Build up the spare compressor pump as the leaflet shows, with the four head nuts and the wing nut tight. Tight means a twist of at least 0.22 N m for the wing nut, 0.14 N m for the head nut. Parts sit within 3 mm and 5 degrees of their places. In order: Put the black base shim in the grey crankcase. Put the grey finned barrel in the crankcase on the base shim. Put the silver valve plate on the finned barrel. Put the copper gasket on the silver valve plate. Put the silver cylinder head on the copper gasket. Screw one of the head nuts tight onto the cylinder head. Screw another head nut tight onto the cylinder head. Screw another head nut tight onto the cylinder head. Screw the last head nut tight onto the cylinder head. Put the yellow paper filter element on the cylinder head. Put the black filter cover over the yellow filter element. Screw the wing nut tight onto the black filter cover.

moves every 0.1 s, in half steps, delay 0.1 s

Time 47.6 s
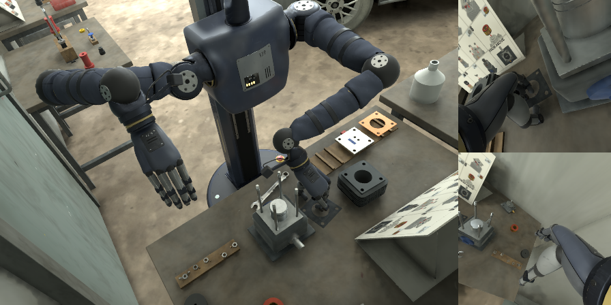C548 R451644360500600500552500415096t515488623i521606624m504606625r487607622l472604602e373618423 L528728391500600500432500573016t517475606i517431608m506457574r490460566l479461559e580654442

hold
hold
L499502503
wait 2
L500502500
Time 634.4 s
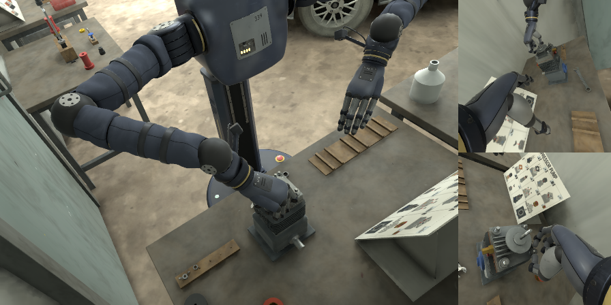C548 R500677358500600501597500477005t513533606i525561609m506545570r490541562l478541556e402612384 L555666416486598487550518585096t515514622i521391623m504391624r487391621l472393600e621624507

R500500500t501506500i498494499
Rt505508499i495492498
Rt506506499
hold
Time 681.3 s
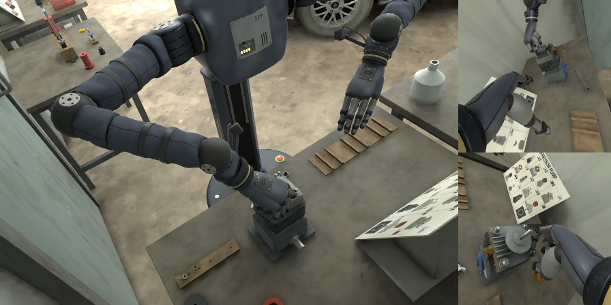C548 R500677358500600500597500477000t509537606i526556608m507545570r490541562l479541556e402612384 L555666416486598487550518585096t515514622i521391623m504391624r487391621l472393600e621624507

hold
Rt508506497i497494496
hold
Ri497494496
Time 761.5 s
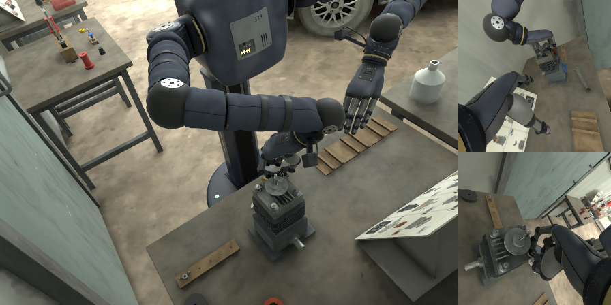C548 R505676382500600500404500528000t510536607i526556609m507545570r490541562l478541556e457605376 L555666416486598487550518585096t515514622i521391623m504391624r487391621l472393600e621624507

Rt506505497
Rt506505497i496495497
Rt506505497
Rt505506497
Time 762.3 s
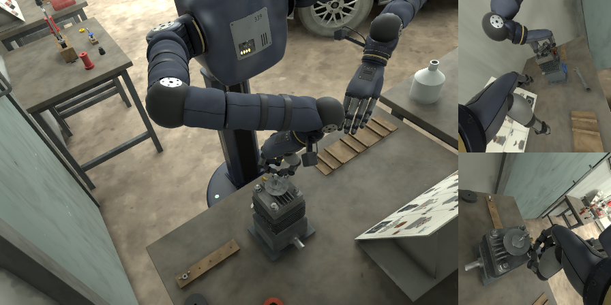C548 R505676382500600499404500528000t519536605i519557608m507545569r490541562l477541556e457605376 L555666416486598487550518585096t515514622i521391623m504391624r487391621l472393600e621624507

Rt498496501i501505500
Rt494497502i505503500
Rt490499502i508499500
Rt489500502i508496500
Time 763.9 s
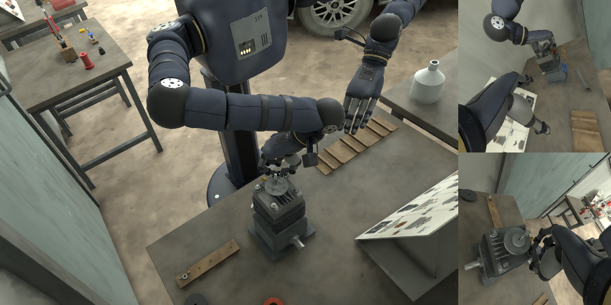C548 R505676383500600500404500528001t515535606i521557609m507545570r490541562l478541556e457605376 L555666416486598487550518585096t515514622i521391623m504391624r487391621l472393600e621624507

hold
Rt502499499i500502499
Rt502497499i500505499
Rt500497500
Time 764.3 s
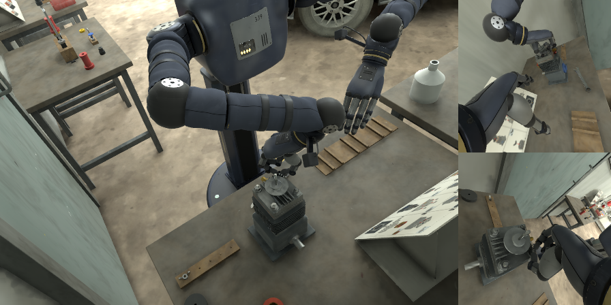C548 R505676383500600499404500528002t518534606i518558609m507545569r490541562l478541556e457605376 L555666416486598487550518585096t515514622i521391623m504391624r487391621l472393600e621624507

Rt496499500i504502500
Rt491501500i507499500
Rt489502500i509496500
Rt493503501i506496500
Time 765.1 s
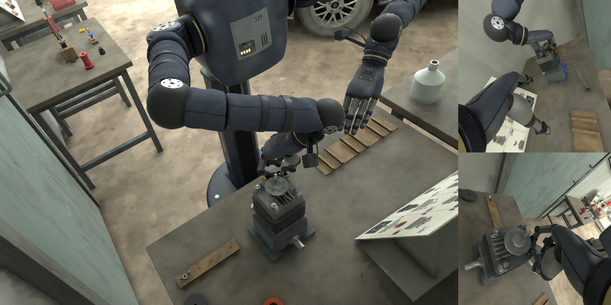C548 R505677382500600500404500528000t509537606i527555607m507545569r490541562l478541556e457605376 L555666416486598487550518585096t515514622i521391623m504391624r487391621l472393600e621624507

R500502500i496495498
Rt505504498
Rt506504497i496495496
Rt506505497
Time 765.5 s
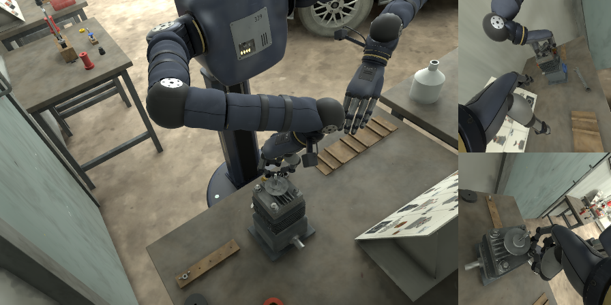C548 R505676382500600499404500528000t511536607i525556609m507545569r490541562l478541556e457605376 L555666416486598487550518585096t515514622i521391623m504391624r487391621l472393600e621624507

Rt506505497i496495497
Rt506505497i497495497
hold
Rt504506497
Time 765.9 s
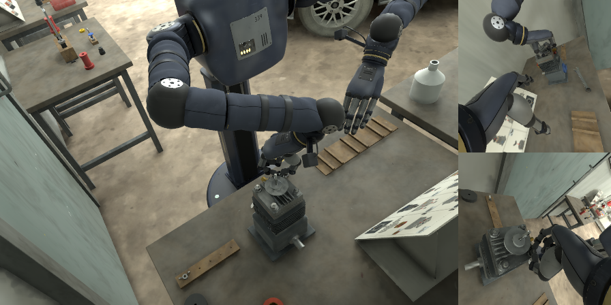C548 R505676382500600500404500528001t516535606i520557609m507545569r490541562l478541556e457605376 L555666416486598487550518585096t515514622i521391623m504391624r487391621l472393600e621624507

Rt502499500i499501500
Rt502498499i499504499
Rt501497500i499505500
Rt498498500i502503500
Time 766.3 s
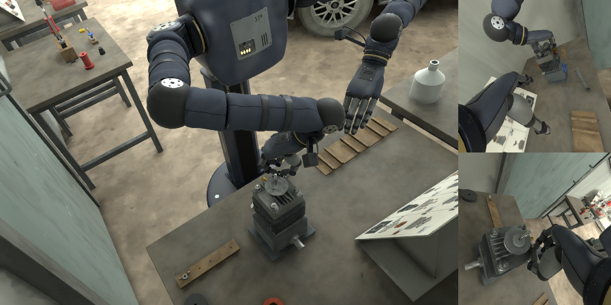C548 R505677382500600499404500528003t518533606i518559609m507545569r490541562l478541556e457605376 L555666416486598487550518585096t515514622i521391623m504391624r487391621l472393600e621624507

Rt493500500i506500500
Rt490502500i509497499
Rt491502500i508496499
Rt496503500i503495499
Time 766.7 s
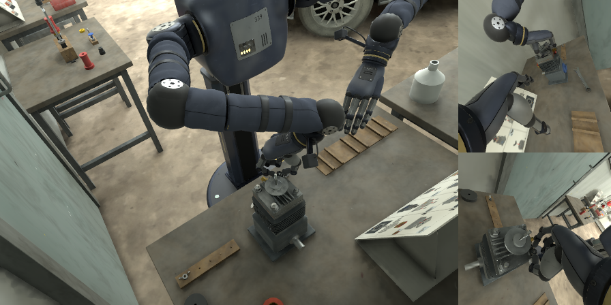C548 R505677382500600500404500528005t512532606i524561608m507545569r490541562l478541556e457605376 L555666416486598487550518585096t515514622i521391623m504391624r487391621l472393600e621624507

Rt501506499i498494499
Rt505508498i496492498
Rt506506499i496494498
hold
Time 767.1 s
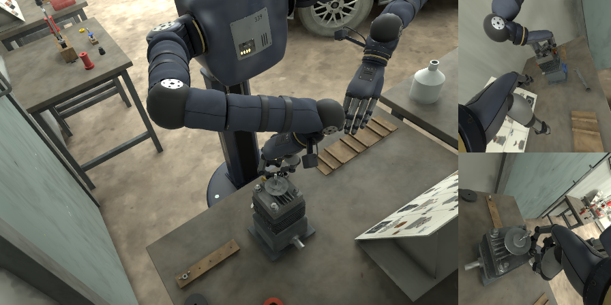C548 R505677382500600500404500528000t509537605i527555608m507545569r490541562l478541556e457605376 L555666416486598487550518585096t515514622i521391623m504391624r487391621l472393600e621624507

Rt506504498i496495497
Ri496495497
Rt506504497
Rt506505497i496495497
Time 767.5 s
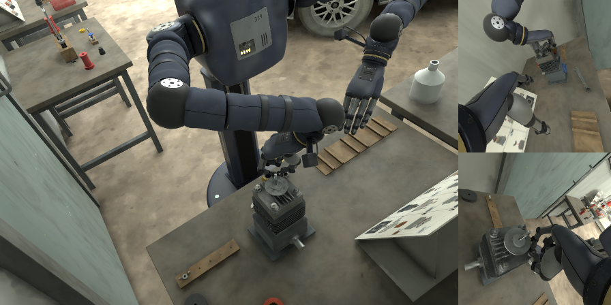C548 R505676382500600500404500528000t511536607i525556609m507545569r490541562l478541556e457605376 L555666416486598487550518585096t515514622i521391623m504391624r487391621l472393600e621624507

Rt506505497i496495497
Rt506506497
hold
Rt502499500i499501500
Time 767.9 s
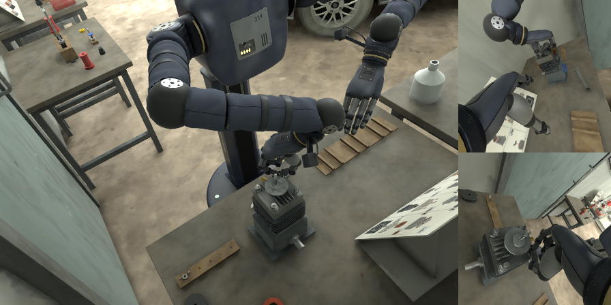C548 R505676382500600499404500528001t517535606i520557608m507545569r490541562l478541556e457605376 L555666416486598487550518585096t515514622i521391623m504391624r487391621l472393600e621624507

Rt501498500i499504500
Rt501497500i499505500
Rt498497501i500504500
Rt494497502i504501500
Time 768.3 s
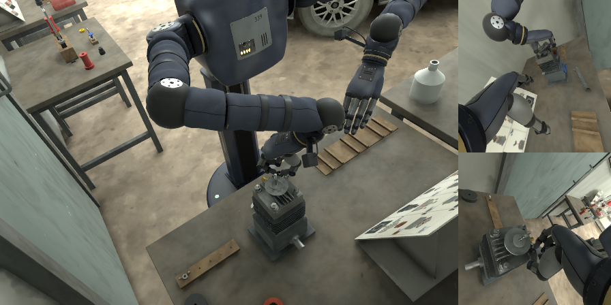C548 R505676382500600500404500528003t519534604i518560608m507545570r490541562l478541556e457605376 L555666416486598487550518585096t515514622i521391623m504391624r487391621l472393600e621624507

Rt490499502i508498500
Rt490501501i509496500
Rt494503500i505496500
Rt499504499i500495499
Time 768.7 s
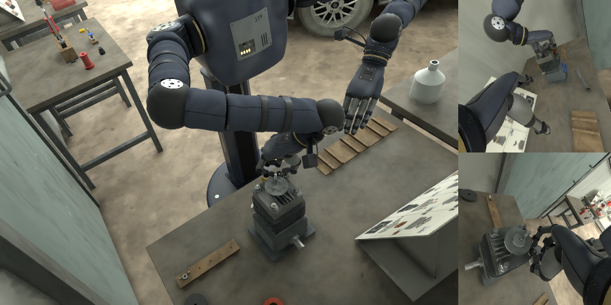C548 R505677382500600500404500528004t510533606i526560608m507545570r490541562l478541556e457605376 L555666416486598487550518585096t515514622i521391623m504391624r487391621l472393600e621624507

Rt504507498i496493498
Rt506507498i496493497
Rt505504499
Rt506504499
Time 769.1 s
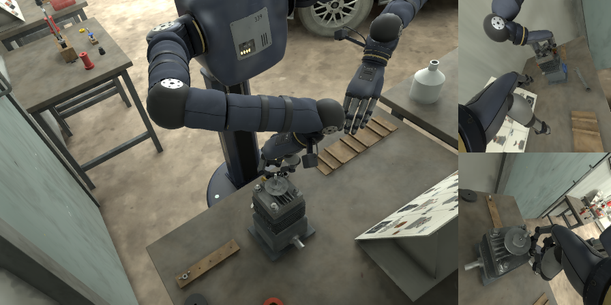C548 R505677382500600500404500528000t509537606i526556608m507545570r490541562l478541556e457605376 L555666416486598487550518585096t515514622i521391623m504391624r487391621l472393600e621624507

Rt506504498i496495497
Rt506504498i495495497
Rt507504498i495495497
Rt507505497i496495496
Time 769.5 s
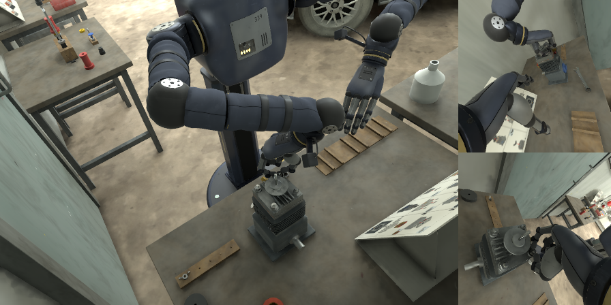C548 R505677383500600500404500528000t511536606i524557609m507545570r490541562l478541556e457605376 L555666416486598487550518585096t515514622i521391623m504391624r487391621l472393600e621624507

Rt506505497i497494496
Rt505506497
hold
Rt501499500i499502500
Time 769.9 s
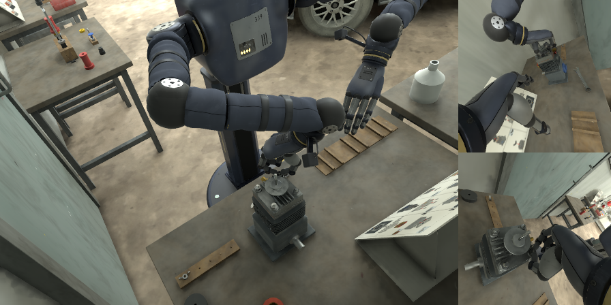C548 R505676382500600499404500528001t517535606i519557608m507545570r490541562l478541556e457605376 L555666416486598487550518585096t515514622i521391623m504391624r487391621l472393600e621624507

Rt501496501i499505501
Rt500496501i499506501
Rt497497501i502505500
Rt492498502i506502501
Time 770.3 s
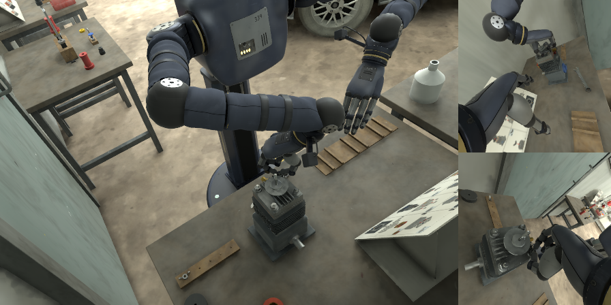C548 R505676382500600499404500528002t518535604i519558608m507546571r490541562l477541556e457605376 L555666416486598487550518585096t515514622i521391623m504391624r487391621l472393600e621624507

Rt490499502i509497500
Rt491500502i507496500
Rt496501501i502495499
Rt501504501i498494499
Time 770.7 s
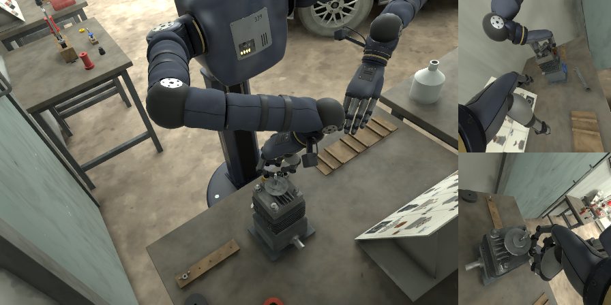C548 R505676382500600499404500528001t510536604i528559608m507545570r490541562l478541556e457605376 L555666416486598487550518585096t515514622i521391623m504391624r487391621l472393600e621624507

Rt504506500i496492498
Rt505504501i496494498
hold
Rt504502500i496496497
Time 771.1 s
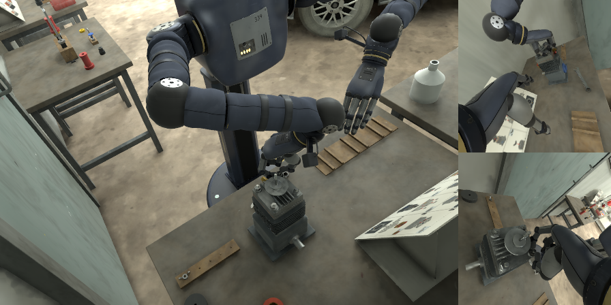C548 R505676382500600499404500528000t510539604i527555609m507545570r490541562l477541556e457605376 L555666416486598487550518585096t515514622i521391623m504391624r487391621l472393600e621624507

Rt505502500i496496497
Rt506502499i496496496
Rt507502499i496495496
Rt506502499i496495496
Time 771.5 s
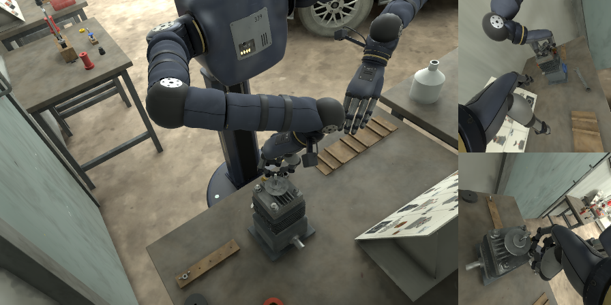C548 R505676382500600499404501528000t512538605i523557609m507545570r490541562l477541556e457605376 L555666416486598487550518585096t515514622i521391623m504391624r487391621l472393600e621624507

Rt506503499
Ri499494497
Rt502497502i499501500
Rt502496501i499504500
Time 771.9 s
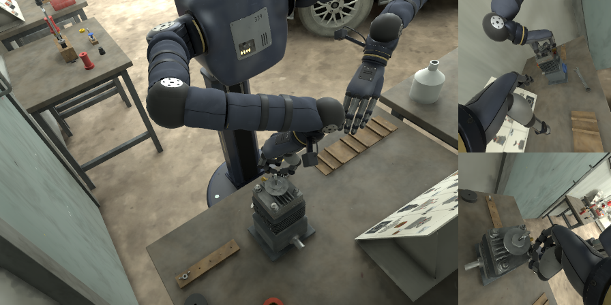C548 R505676382500600499404500528000t517537604i519557608m507545569r490541562l477541556e457605376 L555666416486598487550518585096t515514622i521391623m504391624r487391621l472393600e621624507

Rt502495501i499505500
Rt499496501i501504500
R500504500t494498502i505502500
Rt491500502i509498500
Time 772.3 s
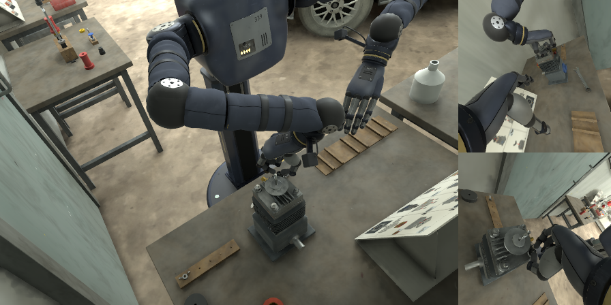C548 R505676382500600499404500528004t518534604i518561608m507545570r490541562l478541556e457605376 L555666416486598487550518585096t515514622i521391623m504391624r487391621l472393600e621624507

Rt490501502i508496500
Rt494501502i504496500
Rt499503501i499494499
Rt503505500i496493498
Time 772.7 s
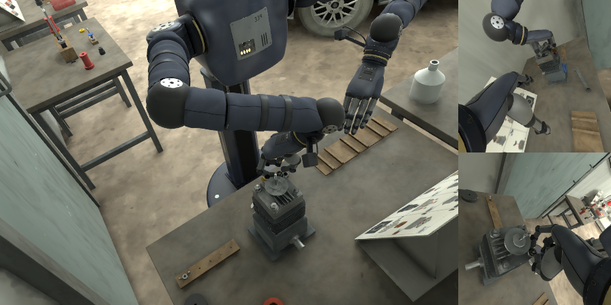C548 R505676382500600499404500528001t509536605i528558608m507545570r490541562l478541556e457605376 L555666416486598487550518585096t515514622i521391623m504391624r487391621l472393600e621624507

Rt505507498i496493497
Rt505504499
Ri497495497
Rt505504498i496495497
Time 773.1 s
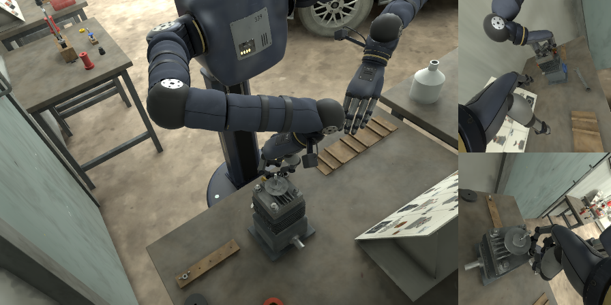C548 R505677382500600500404500528000t510537606i527555609m507545570r490541562l478541556e457605376 L555666416486598487550518585096t515514622i521391623m504391624r487391621l472393600e621624507

hold
hold
Rt504505498
hold
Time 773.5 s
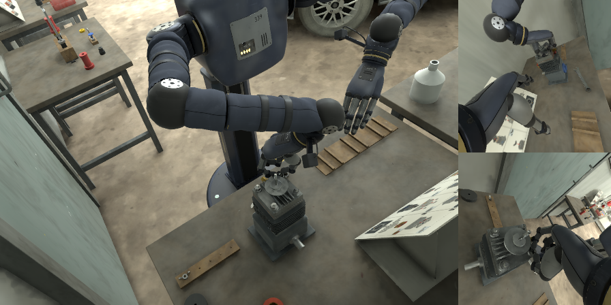C548 R505677382500600500404500528000t512536607i524556609m507545570r490541562l478541556e457605376 L555666416486598487550518585096t515514622i521391623m504391624r487391621l472393600e621624507

Rt504505497
hold
Rt499499499i500501499
Rt498498499i501504499
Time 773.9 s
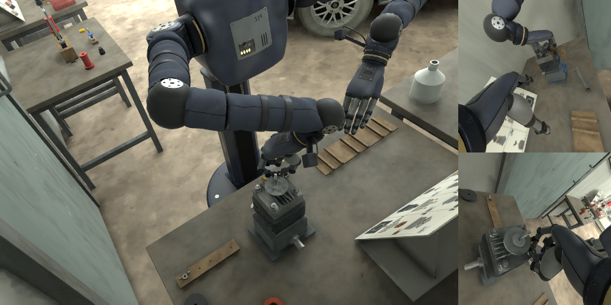C548 R505677383500600500404500528001t513535607i524556609m507545570r490541562l478541556e457605376 L555666416486598487550518585096t515514622i521391623m504391624r487391621l472393600e621624507

hold
Rt497499500i502502500
Rt497500500i503499500
Rt496501500i503498500
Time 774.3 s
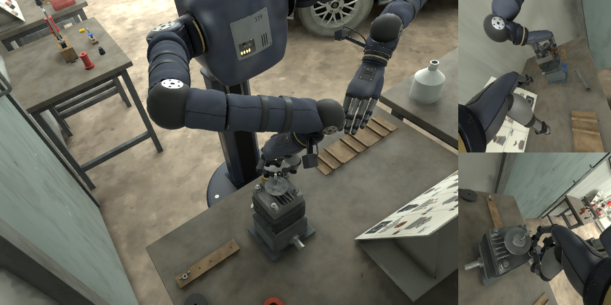C548 R505677382500600500404500528004t510534606i526560608m507545570r490541562l478541556e457605376 L555666416486598487550518585096t515514622i521391623m504391624r487391621l472393600e621624507

Rt498501500i502498500
Rt501503500i499496499
Rt504506499i496494498
Rt505507499i495492498
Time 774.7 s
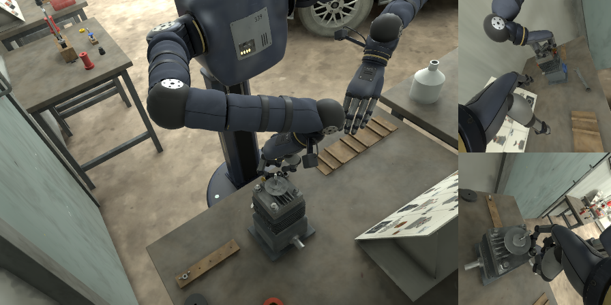C548 R505677382500600500404500528001t507535606i528557608m507545570r490541562l478541556e457605376 L555666416486598487550518585096t515514622i521391623m504391624r487391621l472393600e621624507

Rt505504499i496495498
Ri497495498
hold
hold
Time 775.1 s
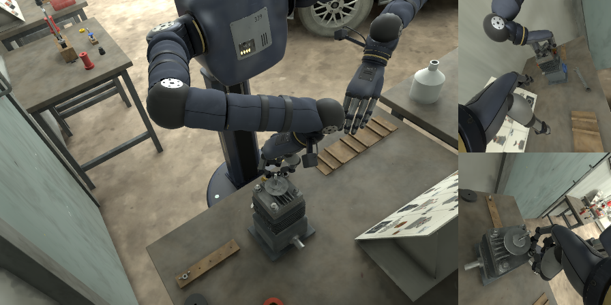C548 R505677382500600500404500528000t510536607i525555609m507545570r490541562l478541556e457605376 L555666416486598487550518585096t515514622i521391623m504391624r487391621l472393600e621624507

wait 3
Rt504505498
hold
Rt503505497
Rt500501499i500499499
Rt497498499i502503499
hold
Rt501497500i500504500
Rt506497500i496504500
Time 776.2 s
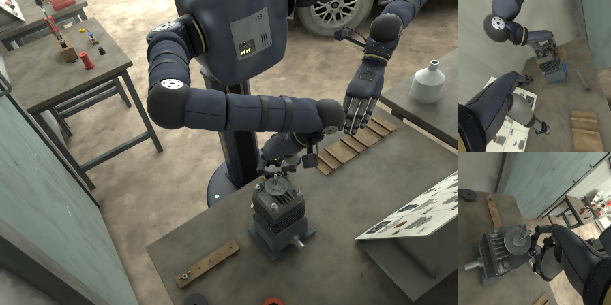C548 R505677382500600500404500528001t508535606i527558608m507545570r490541562l478541556e457605376 L555666416486598487550518585096t515514622i521391623m504391624r487391621l472393600e621624507

Rt509497500i493504500
Rt501500500i499500500
Rt499500500i501500500m500500501r500500501l500499501
Rt501498501i497502500m500499504r500500502l500500502
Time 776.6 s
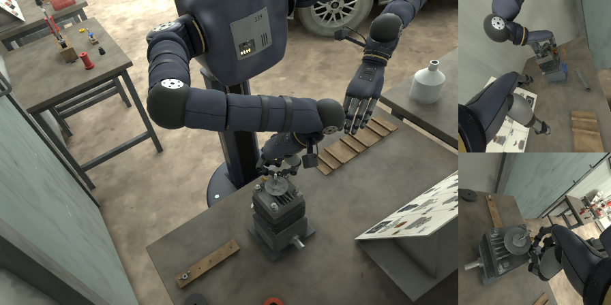C548 R505677382500600500404500528005t514533606i523561608m507545570r490541562l478541556e457605376 L555666416486598487550518585096t515514622i521391623m504391624r487391621l472393600e621624507

Rt505497501i495503500
Rt504504501i496495500m499499503r500499503l501499503
Rt502505500i498495500
Ri499495500m500500501
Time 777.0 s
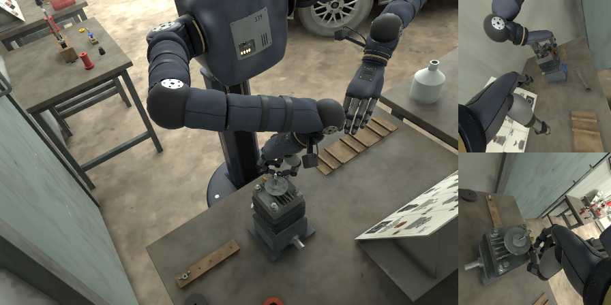C548 R505677382500600500404500528004t517533607i519560608m506544574r490540565l478540559e457605376 L555666416486598487550518585096t515514622i521391623m504391624r487391621l472393600e621624507

Rt500499499i500499499
Rt501501498i501497498m500500499r500501499l500500499
Rt501504497i501495497m500500497r500500497l501500497
Rt501506497i501494497
Rm500500497r500500497l501500497
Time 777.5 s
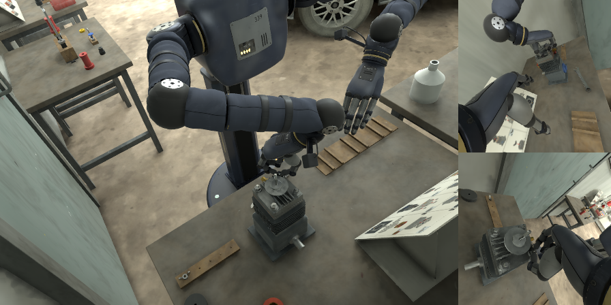C548 R505677382500600500404500528002t518533606i519558607m506544572r490540564l479539558e457605376 L555666416486598487550518585096t515514622i521391623m504391624r487391621l472393600e621624507

Rt500506498m500500497r500500497
Rm500500497r500500497l500500498
Ri501494497m500500497r500500497l500500498
hold
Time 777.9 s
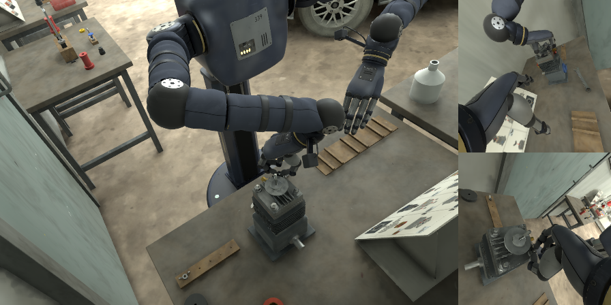C548 R505677382500600500404500528002t517534606i518558608m506544568r490540561l479539555e457605376 L555666416486598487550518585096t515514622i521391623m504391624r487391621l472393600e621624507

Rm500500497r500501497l500501498
hold
Rm500500497l500501498
hold
Rm500501498r500501499l500501499
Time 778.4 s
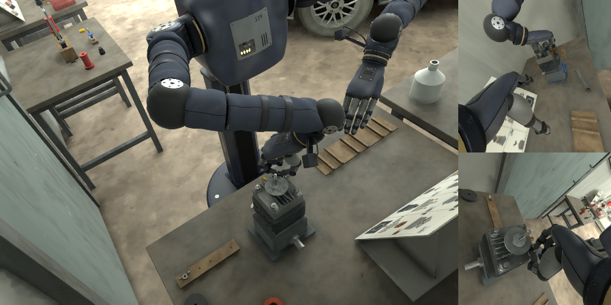C548 R505677382500600500404500528002t517534606i518558608m506544564r490541558l478541552e457605376 L555666416486598487550518585096t515514622i521391623m504391624r487391621l472393600e621624507

hold
hold
Rr499501499l500501499
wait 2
Ri501495498m500500501r500500501l500500501
Rt500500499i500502499m500500502r500499502l500499502
Rt500498500i500505500m500500503r500499503
Rt498498500i503504500l501499502
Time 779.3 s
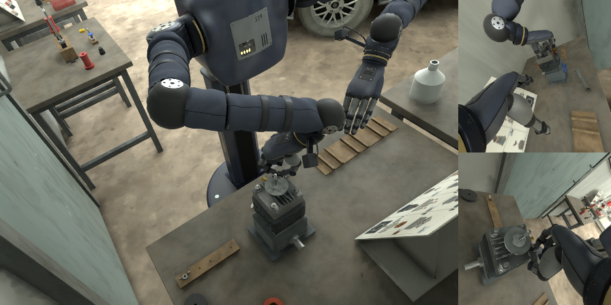C548 R505677382500600500404500528003t517534606i518559607m506545564r490541558l478542552e457605376 L555666416486598487550518585096t515514622i521391623m504391624r487391621l472393600e621624507

Rt494499500i507501500m500500502r500500502
Rt491501500i509498500m500500502r500500502
Rt491502500i507496500l500500501
Rt496503500i502495500l500500501
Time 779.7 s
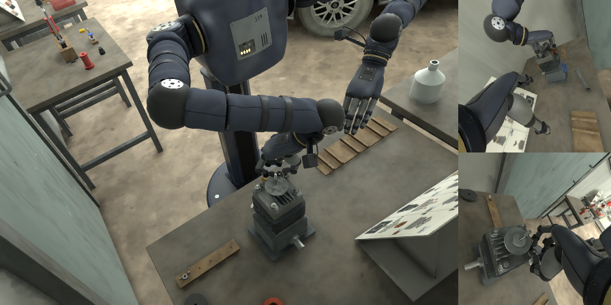C548 R505677382500600500404500528005t510533606i527561607m506545567r490541560l478541554e457605376 L555666416486598487550518585096t515514622i521391623m504391624r487391621l472393600e621624507

Rt502506499i498493498m500500501r500500501
Rt506509498i495491497
Rt507507498m500500501r500500501l500500501
Ri496494497
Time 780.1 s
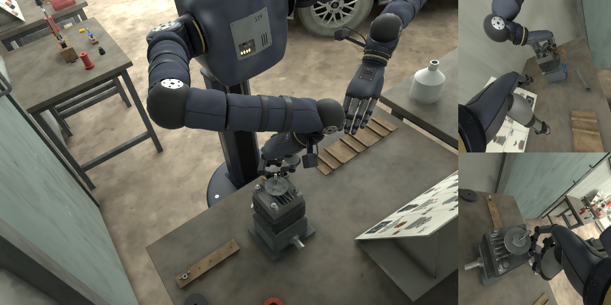C548 R505677382500600500404500528000t509537606i527555607m506545568r490541561l478541555e457605376 L555666416486598487550518585096t515514622i521391623m504391624r487391621l472393600e621624507

hold
Rt506505497i495495497m500500501
Rt507505497r500500501
Rt508506496i496495496
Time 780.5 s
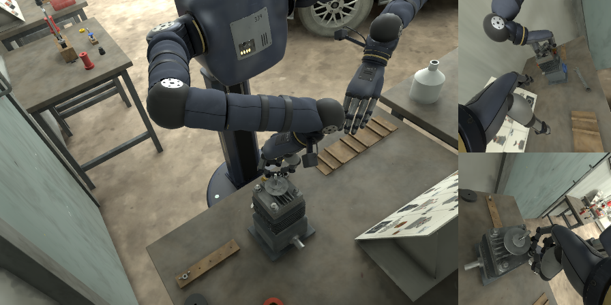C548 R505677382500600500404500528000t511536607i523556608m506545569r490541562l478541556e457605376 L555666416486598487550518585096t515514622i521391623m504391624r487391621l472393600e621624507

Ri497494496
Rt507507496
Ri499494497
Rt503499499i499501500
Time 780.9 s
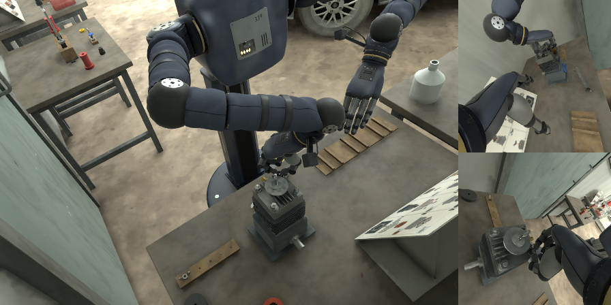C548 R505677383500600500404500528001t516534607i518557607m506545569r490541563l478541556e457605376 L555666416486598487550518585096t515514622i521391623m504391624r487391621l472393600e621624507

Rt503499499i500504500
Rt502497499i499506500
Rt500498500i501505500
Rt495499500i505502500
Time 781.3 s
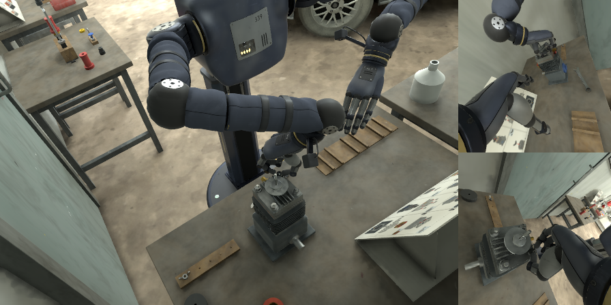C548 R505677382500600500404500528006t519532605i518562607m506545569r490541563l478541556e457605376 L555666416486598487550518585096t515514622i521391623m504391624r487391621l472393600e621624507

Rt490501500i508498500
R500500500t489502500i509496500
Rt493503500i505495500
Rt500505500i500494499
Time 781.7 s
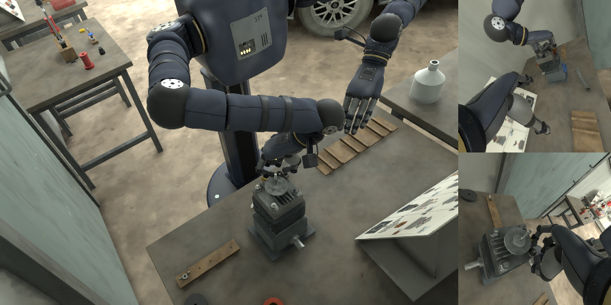C548 R505677382500600500404500528004t508533606i528560608m506545569r490541563l478541556e457606376 L555666416486598487550518585096t515514622i521391623m504391624r487391621l472393600e621624507

Rt505508499i496492498
Rt507509498i495491497
Rt506505499i496494498
Rt506505498
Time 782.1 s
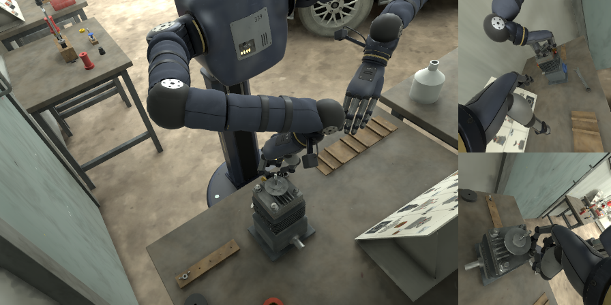C548 R505677382500600500404500528000t509537607i526555608m506545569r490541563l478541556e457605376 L555666416486598487550518585096t515514622i521391623m504391624r487391621l472393600e621624507

Rt506505497
Rt506506496i496494496
Rt507506496
Rt507506496i496494496
